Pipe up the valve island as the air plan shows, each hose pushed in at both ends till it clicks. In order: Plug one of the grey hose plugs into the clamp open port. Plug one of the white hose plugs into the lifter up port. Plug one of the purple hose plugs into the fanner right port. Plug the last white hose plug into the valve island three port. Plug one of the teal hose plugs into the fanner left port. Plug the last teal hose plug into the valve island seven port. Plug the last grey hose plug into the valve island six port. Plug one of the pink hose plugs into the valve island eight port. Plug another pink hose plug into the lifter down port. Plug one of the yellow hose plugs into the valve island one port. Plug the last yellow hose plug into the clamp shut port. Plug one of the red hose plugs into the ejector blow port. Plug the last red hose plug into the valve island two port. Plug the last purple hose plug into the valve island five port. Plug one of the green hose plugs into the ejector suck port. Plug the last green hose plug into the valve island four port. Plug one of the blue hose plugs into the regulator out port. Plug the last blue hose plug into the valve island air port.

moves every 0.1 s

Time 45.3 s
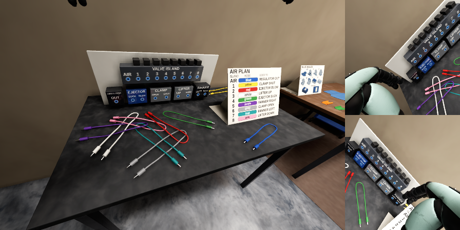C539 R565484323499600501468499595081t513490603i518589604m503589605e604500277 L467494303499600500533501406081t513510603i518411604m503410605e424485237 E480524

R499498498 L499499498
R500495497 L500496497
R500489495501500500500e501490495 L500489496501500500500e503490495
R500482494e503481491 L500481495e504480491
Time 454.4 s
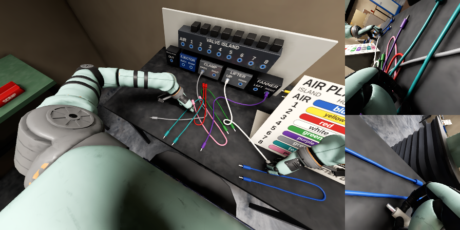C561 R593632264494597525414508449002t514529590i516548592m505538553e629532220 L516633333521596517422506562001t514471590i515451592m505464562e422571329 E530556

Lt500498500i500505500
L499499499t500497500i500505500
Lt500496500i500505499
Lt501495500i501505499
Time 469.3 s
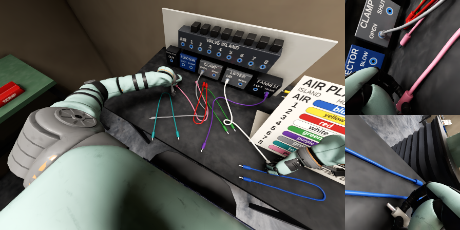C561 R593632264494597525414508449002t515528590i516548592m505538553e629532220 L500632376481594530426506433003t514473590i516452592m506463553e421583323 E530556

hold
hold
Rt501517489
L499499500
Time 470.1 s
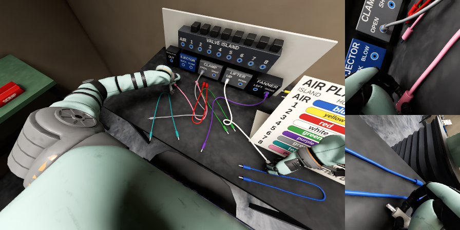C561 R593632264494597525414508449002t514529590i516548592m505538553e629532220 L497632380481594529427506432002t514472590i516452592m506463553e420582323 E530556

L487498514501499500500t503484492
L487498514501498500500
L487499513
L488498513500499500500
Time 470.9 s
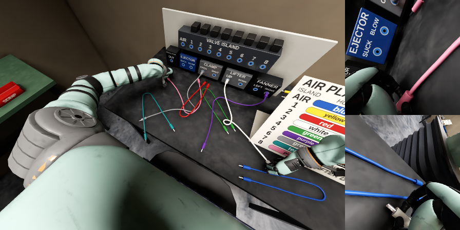C561 R593632264494597525414508449002t514529590i516548592m505538553e629532220 L486632393480594528430506429002t515472590i516452592m506463553e418578324 E530556

L488499511
L490498509501499500500
L492498507
L495499505500499500500
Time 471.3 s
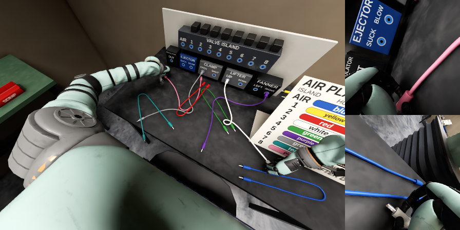C561 R593632264494597525414508449002t514529590i516548592m505538553e629532220 L482632396479594529431507428002t515472590i516452592m506463553e417577324 E530556

L497499502
hold
hold
L500499498
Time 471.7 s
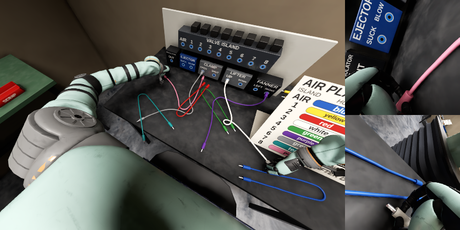C561 R593632264494597525414508449002t514529590i516548592m505538553e629532220 L481633397479594528431506428002t515472590i516452592m506463553e417577324 E530556

L501500498
L501500499
hold
hold
Lt503486493
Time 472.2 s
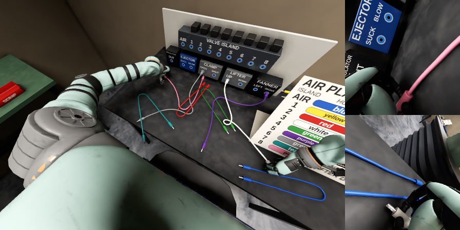C561 R593632264494597525414508449002t514529590i516548592m505538553e629532220 L482633397479594528431506428002t514472590i516452592m506463553e418577324 E530556

Lt501493497i501508496
Lt500501500i500501500
Li500499500
L500499499t500501500i500498500
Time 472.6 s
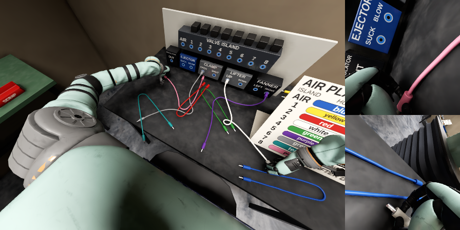C561 R593632264494597525414508449002t514529590i516548592m505538553e629532220 L482633397479594528431506428004t514474590i515451592m506463553e418577324 E530556

Lt500502500i500498500
Lt500503500i500497500
Lt500507500i499492499m500501504
Lt500505500i499494499m500501506
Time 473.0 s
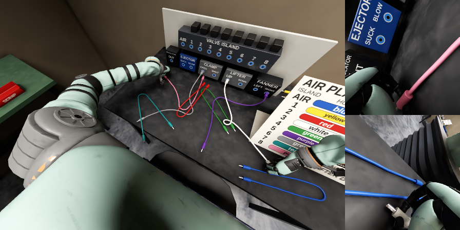C561 R593632264494597525414508449002t514529590i516548592m505538553e629532220 L482633397479594528431506428010t514477590i515447592m506463554e418577324 E530556

Lt500501500m500500507
Lm500500505
Lm500500503
Lm500500502
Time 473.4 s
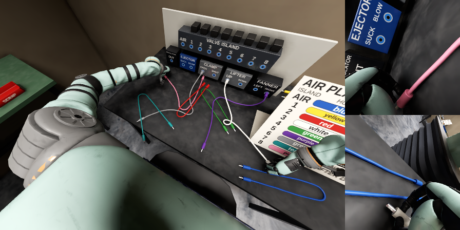C561 R593632264494597525414508449002t514529590i516548592m505538553e629532220 L482633397479594528431506428013t514479590i514443591m506464562e418577324 E530556

hold
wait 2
L500489498500501500500t500497500i500503500
L501480496500503500500t500497499i500503499
L504477494500508500500t500499500i500502500
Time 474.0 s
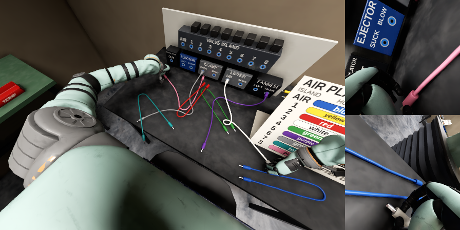C561 R593632264494597525414507449002t514529590i516548592m505538553e629532219 L482629396479594529430506429010t514477590i515445591m506464562e416575324 E530556

L506476492500512500500t500498499i500503499
L509480489500515500500t501493498i501507497m500500498
L512484487500517500500t500500501i500501500m500500501
L515486486500518500500t500501501i499498501m500500501
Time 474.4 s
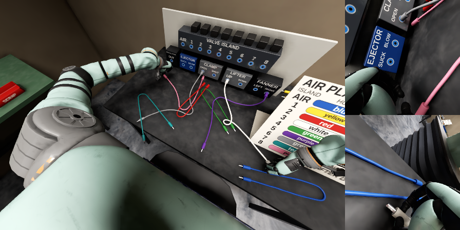C561 R593632264494597525414508449002t514529590i516548592m505538553e629532220 L486621392486593533416506447003t515473589i515450589m506464561e413569325 E530556

L517487484499517499500i499496502
L519489482499517499500
L521490481500518500500
L521491481500517500500
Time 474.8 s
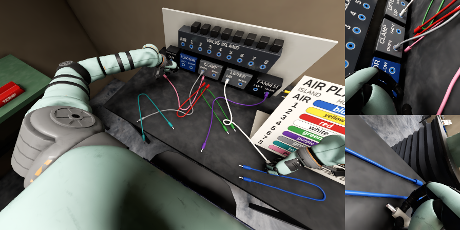C561 R593632264494597525414508449002t514529590i516548592m505538553e629532220 L495616385495593535404506471008t514475590i515446591m506464562e413565327 E530556

L523492481500517500500
L523494482500518500500
L522495484499518499500
L521497484499517499500
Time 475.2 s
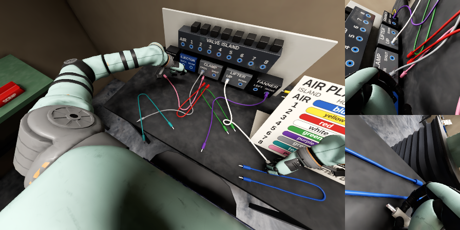C561 R593632264494597525414508449002t514529590i516548592m505538553e629532220 L506614378505594535400506498008t514475590i515446591m506464562e417565329 E530556

L521497485500517500500
L520499487500517500500
L519500488500517500500
L519501487500517500500
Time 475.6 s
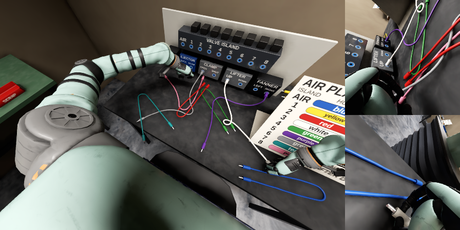C561 R593632264494597525414508449002t514529590i516548592m505538553e629532220 L515614372514594532403506524008t514475590i515446591m506464562e424568331 E530556

L520503487500517500500
L520504487500518499500
L519505488500517500500
L516505489500515500500
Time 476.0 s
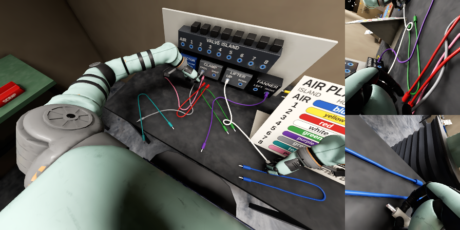C561 R593632264494597525414508449002t514529590i516548592m505538553e629532220 L524617367523594527413506550008t514475590i515446591m506464562e433572333 E530556

L514505490500513500500
L511504492500510500500
L508503494500507500500
L504501496500504500500
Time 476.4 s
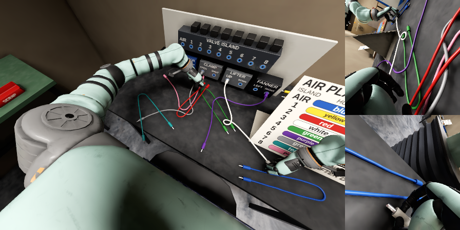C561 R593632264494597525414508449002t514529590i516548592m505538553e629532219 L530619363527594523423507563008t514475590i515446591m506464562e440575333 E530556

hold
hold
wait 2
L501502500501500500500t500499500i500501500
Rt503517489 L503505501501501500500t501496499i501504499m500500498
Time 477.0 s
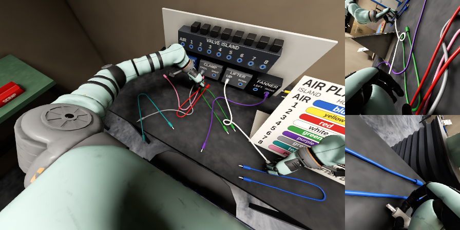C561 R593632264494597525414508449002t514529590i516548592m505538553e629532219 L530620363527594523423506564008t514475590i515446591m506464562e441575333 E530556

L504508500t500499500i500501500m499500500
L505511500501501501500
L504513500501502501500m500500501
L502513500
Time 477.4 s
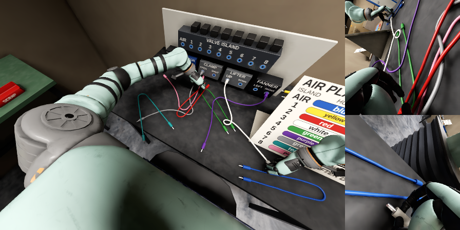C561 R593632264494597525414508449002t515529590i516548592m505538553e629532219 L532626364527594523425505566006t514474590i515447591m505464562e445578333 E530556

L500511499501501500500
L499509499
L499507499t501501500
L499505499t501501501
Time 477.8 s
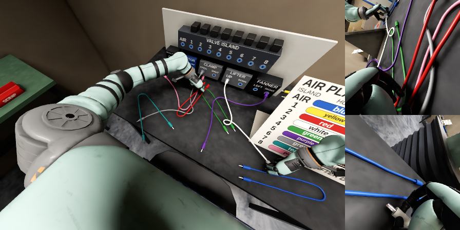C561 R593632264494597525414508449002t515529590i516548592m505538553e629532219 L533631364527593524426504567006t514474590i515447591m505464562e446580332 E530556

L499502499
L499500499
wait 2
Lt501497500i500503500
Lt501495499i501505500
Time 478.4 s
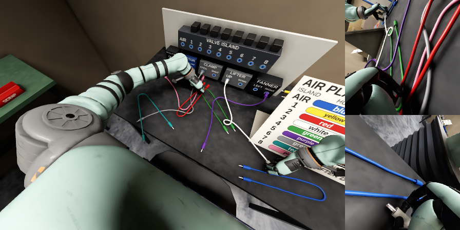C561 R593632264494597525414507449002t515529590i516548592m505538553e629532220 L533631364527593524426504567006t514474591i515447592m505464562e446581331 E530556

hold
Li501505500
Lt500498500i500505500
Lt500498500i500505500
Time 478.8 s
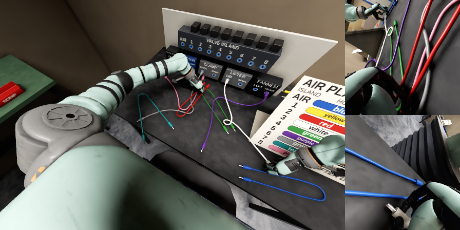C561 R593632264494597525414507449002t515529590i516548592m505538553e629532220 L533631364527593524426504567000t514470590i516454592m505464562e446581331 E530556

Lt500497500i500505499
Lt501496500i501505499
Lt501496500
Lt501500500i501503499
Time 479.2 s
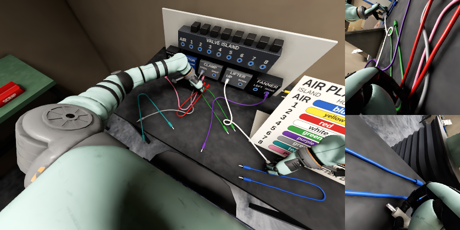C561 R593632264494597525414508449002t515529590i516548592m505538553e629532220 L533631364527593524426504567000t514469591i516456593m505464562e446581331 E530556

Lt501494496i501507495m500500499
Lt502488493i502512491m500500497
Lt502483490i503515488
Lt503483490m500500497
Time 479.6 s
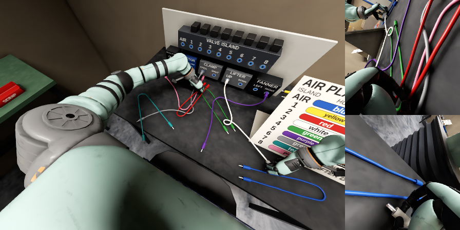C561 R593632264494597525414507449002t515529590i516548592m505538553e629532220 L533631364527593524426504567000t514469591i516457592m505464560e446581331 E530556

Lm500500497
hold
Lm500500497
hold
Lm500500497
hold
Lm500499498
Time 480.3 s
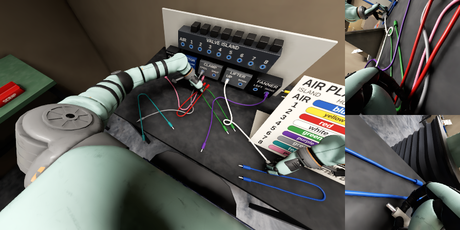C561 R593632264494597525414508449002t515529590i516548592m505538553e629532220 L533631364527593524426504567000t514469591i516457592m506463553e446581332 E530556

hold
Lm500499499
L499498499
L499496499
L499493499e500494503
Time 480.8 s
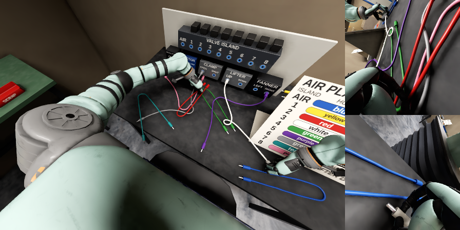C561 R593632264494597525414507449002t515529590i516548592m505538553e629532220 L532631364527593524426504567000t514469591i516457592m506462553e446580332 E530556

L499486498500499500500
L498478497500498500500
L496469496499497499500
L494464496499496499500
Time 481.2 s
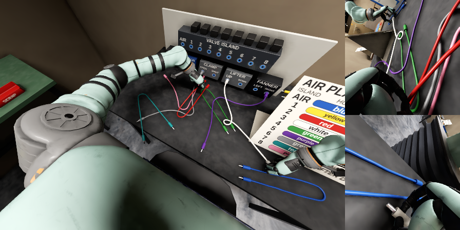C561 R593632264494597525414507449002t515529590i516548592m505538553e629532219 L531620363526593524423505564000t514469591i516457592m506462553e442575333 E530556

L492470496499492500500
L489480497499488500500
L485490501499485499500
L482497505499483499500
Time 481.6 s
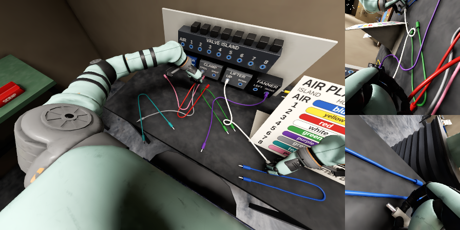C561 R593632264494597525414507449002t515529590i516548592m505538553e629532220 L526613363521594528412506547000t514469591i516457592m506462553e433570334 E530556

L478499507500482500500
L476499508500483500500
L475500509500485500500
L476500510500486500500
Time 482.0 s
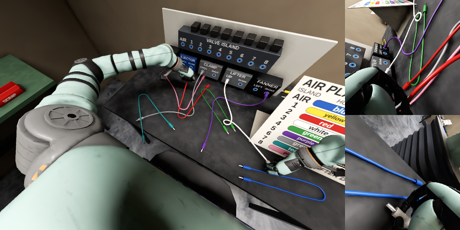C561 R593632264494597525414507449002t515529590i516548592m505538553e629532220 L515613367514594533403506523000t514469591i516457592m506462553e423567331 E530556

L481500509500489500500
L486500506500492500500
L492499503
hold
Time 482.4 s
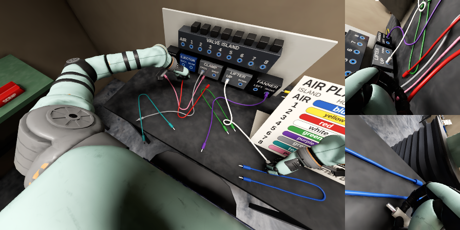C561 R593632264494597525414508449002t515529590i516548592m505538553e629532220 L510614370511594534401506513000t514469591i516457592m506462553e418565329 E530556

hold
hold
hold
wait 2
L498498499500499500500
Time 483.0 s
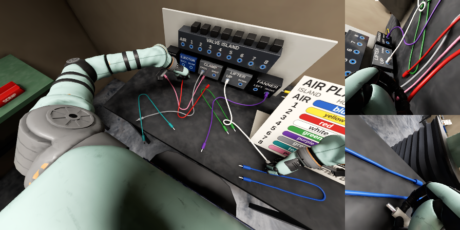C561 R593632264494597525414508449002t515529590i516548592m505538553e629532220 L510614370510594534401506513000t514469591i516457592m506462553e418565329 E530556

L493498500500496500500
L487499501500491500500
L481500500500487500500
L476501499500484500500
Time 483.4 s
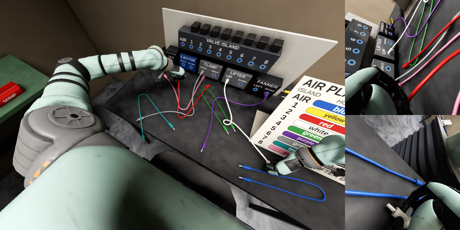C561 R593632264494597525414507449002t515529590i516548592m505538553e629532220 L503614370505594535400506497000t514469591i516457592m506462553e414563327 E530556

L474503499500483501500
L474505498500482501500
L475506497500482500500
L476507496500483500500
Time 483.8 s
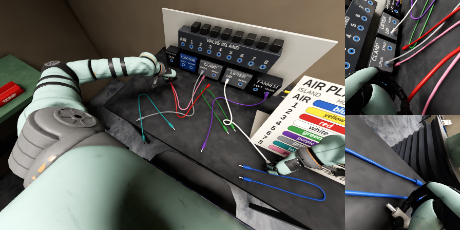C561 R593632264494597525414507449002t515529590i516548592m505538553e629532220 L492617370495594534405506470000t514469591i516457592m506462553e406562322 E530556

L476508495500483500500
L476509495501482500500
L476513494501482500500
L477517493500483500500
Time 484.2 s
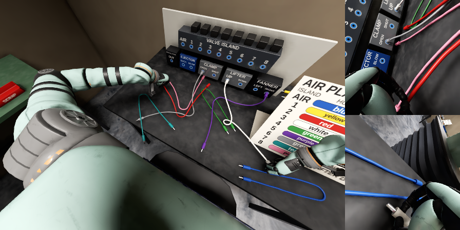C561 R593632264494597525414507449002t515529590i516548592m505538553e629532220 L482622368487594533415506449000t514469591i516457592m506462553e401565317 E530556

L480519492500485501500
L483520492500487501500
L487517493500490500500
L491512495500493500500e499508496
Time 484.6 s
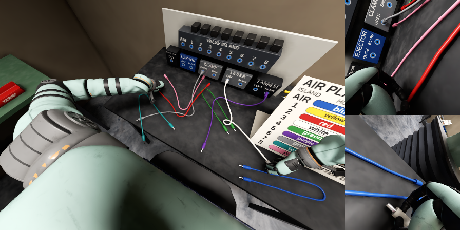C561 R593632264494597525414508449002t515529590i516548592m505538553e629533220 L475631365481594529426506432000t514469591i516457592m506462553e398571312 E530556

L495505497
hold
hold
L500499499
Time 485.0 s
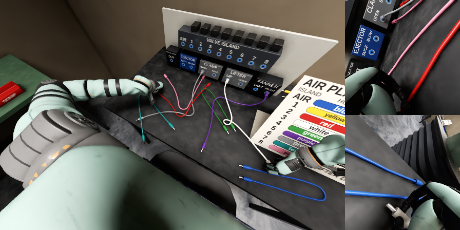C561 R593631264494597525414508449002t515529590i516548592m505538553e629532220 L473632364480594529428506430000t514469591i516457592m506462553e398571312 E530556

hold
Lt502489493i502509492m500501502
Lt501500498i500497497m500500505
Lt501507499i499488499m500501509
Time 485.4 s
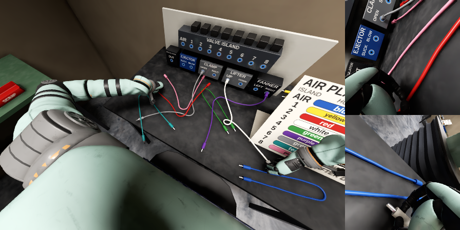C561 R593631264494597525414508449002t515529590i516548592m505538553e629532220 L473632364480594529428506430000t514468590i516455591m506463556e398572312 E530556

Lt500509500i498488500
Lt500508501
hold
Li500499500
hold
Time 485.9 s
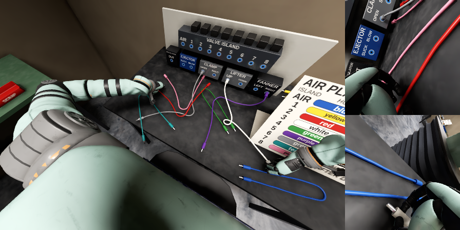C561 R593631264494597525414508449002t515529590i516548592m505538553e629532220 L473632364480594529428506430011t514477591i514444591m506464562e398572312 E530556

hold
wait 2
R498490500499499499500 L500487498500502500500
R496480502498498499500 L500476498500505500500
R494472504498497499500 L499471497500510500500
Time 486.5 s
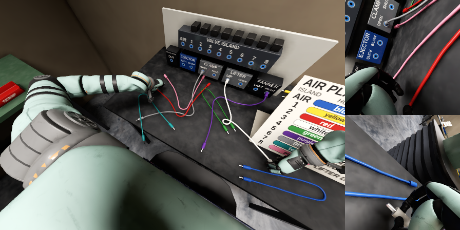C561 R592626265494597523415508448002t515529590i516548592m505538553e628530220 L473626364481594530424506435011t514477591i514444591m506464562e397567312 E530556

R492466505497496498500 L499470496499515500500
R490464506497492497500 L499471495498517500500
R490465507497487497500 L498474495498517499500
R490466508497484498500 L499476495498517499500
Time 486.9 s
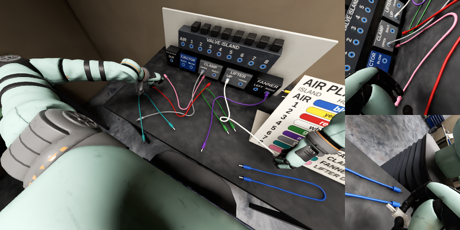C561 R588610268496598518425509435002t515529590i516548592m505538553e626521222 L473614362489594532410505456011t514477591i514444591m506464562e393551312 E530556

R490466508497484497500 L500476495498517500500
R489466509497484497500e487479520 L500478494498517500500
R488467510497484497500e485479521 L500480493499517499500
R488468511497484497500e484481521 L500481493499517499500
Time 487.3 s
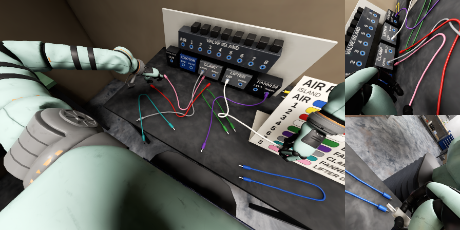C561 R583596272497599513443509418002t515529590i516548592m505538553e620512230 L474606359498595532402504480011t514477591i514444591m506464562e393538311 E530556

R488469511497484497500e484483520 L501483493498517499500
R489471511498486498500e484484518 L502484492498517499500
R490476509498488498500 L503486491498517500500
R492482506498491498500 L503488491498517500500
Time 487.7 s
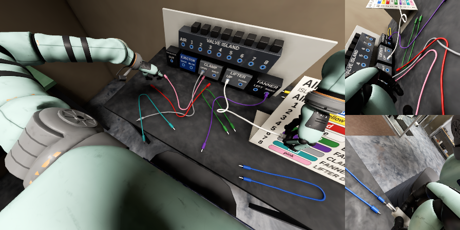C561 R578585277498600509462507408002t515528590i516548592m505538553e614505237 L475600356506596528400504506011t514477591i514444591m506464562e393534309 E530556

R494487504499493499500 L503490490498517499500
R497493502 L504493491499516499500
R499497500500499500500 L504495492499514499500
L503497493499510500500
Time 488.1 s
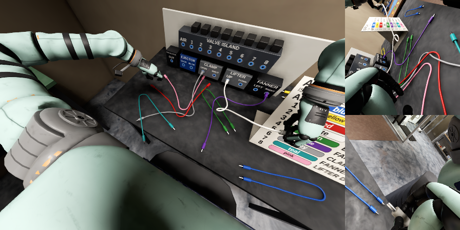C561 R577582278499600508466507406002t515528590i516548592m505538553e611503239 L476598353513596524404506529011t514477591i514444591m506464562e393536310 E530556

L501498494499507500500
L500498496499504500500
hold
hold
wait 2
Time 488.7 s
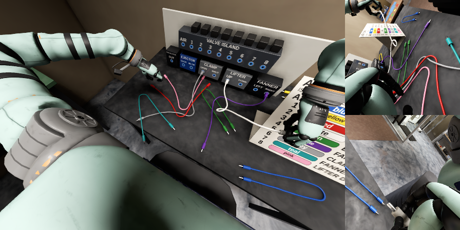C561 R577583278499600508466507406002t515528590i516548592m505538553e611503239 L477597352514596523406506533011t514477591i514444591m506464562e394537311 E530556

hold
hold
B500503500
B500512500
R499498499 L499499499 B501525500
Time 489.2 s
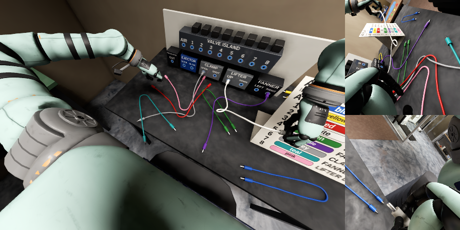C561 R576583279498600508466507406002t515528590i516548592m505538553e610503240 L476597353514596523406505533011t514477591i514444591m506464562e393537311 E530556

B501537500
B501547500
B501555500
B501560500
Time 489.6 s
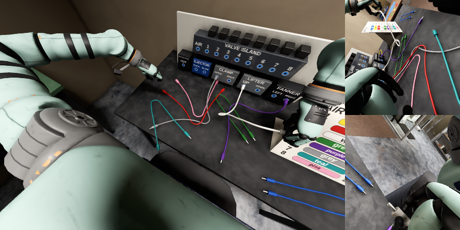C561 R577582279499600508466507406002t515528590i516548592m505538553e614503238 L476598352514596523406506533011t514477591i514444591m506464562e396537309 E530556

B501561500
B502559501
B502555501
B501548500
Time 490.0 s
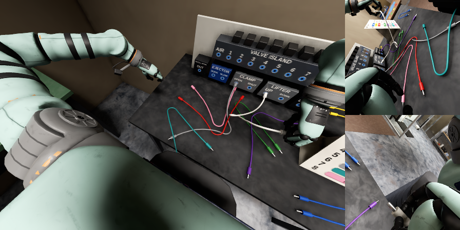C561 R577582278499600508466507406002t515528590i516548592m505538553e612503239 L477598352515596523406506533011t514477591i514444591m506464562e394537311 E530556

B500538500
B500526500
B501514500
hold
